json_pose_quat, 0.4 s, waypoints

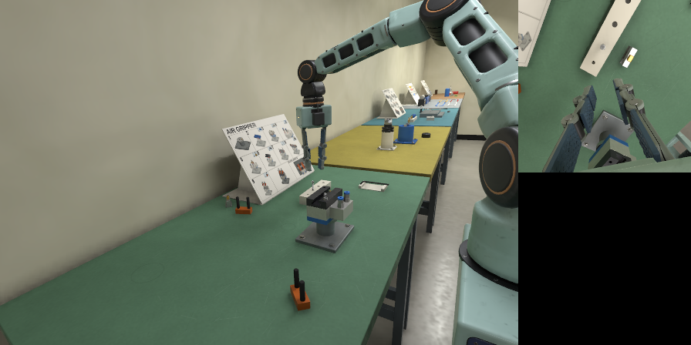R 501 -308 146, -1 1 -100, -70 -72 0, 30. Base. Camera 115 488 400, 58 -76 -30, -80 -59 -8
{"arm": {"position": [0.501, -0.308, 0.146], "rotation": [0.003, -0.926, 0.377, 0.004], "gripper": 0.030}, "base": [0.000, 0.000, 0.000]}

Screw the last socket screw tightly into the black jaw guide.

{"arm": {"position": [0.530, -0.352, 0.109], "rotation": [0.001, -0.985, 0.171, -0.001]}}
